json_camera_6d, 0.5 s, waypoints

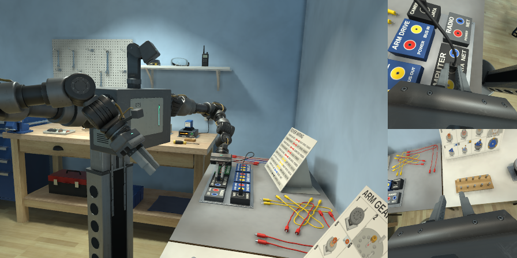R -115 107 755, 68 73 3, -12 16 -98, 32. L 129 239 1386, -16 83 -53, -98 -6 20, 17. Base. Camera 513, 3 -99 -16
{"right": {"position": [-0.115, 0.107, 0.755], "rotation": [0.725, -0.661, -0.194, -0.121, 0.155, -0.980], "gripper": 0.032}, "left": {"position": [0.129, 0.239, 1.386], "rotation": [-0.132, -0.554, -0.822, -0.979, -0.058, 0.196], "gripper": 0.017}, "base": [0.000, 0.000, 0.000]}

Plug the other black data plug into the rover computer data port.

{"right": {"position": [-0.114, 0.108, 0.755], "rotation": [0.728, -0.656, -0.198, -0.124, 0.157, -0.980], "gripper": 0.032}, "left": {"position": [0.129, 0.251, 1.387], "rotation": [-0.123, -0.543, -0.830, -0.980, -0.065, 0.187], "gripper": 0.000}, "base": [0.000, 0.000, 0.000]}
